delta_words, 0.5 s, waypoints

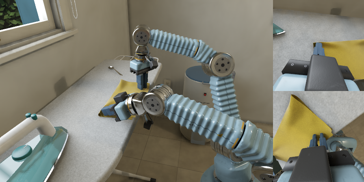R 9 386 736, -3 100 2, 77 0 64, 12. L -123 380 542, -78 45 44, 49 0 87, 0. Camera 1279, -2 49 87, 100 4 0

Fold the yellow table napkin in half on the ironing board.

R right 6 up 4 near 2 tipaway 0 close 1 L left 10 up 2 away 4 tipaway 0
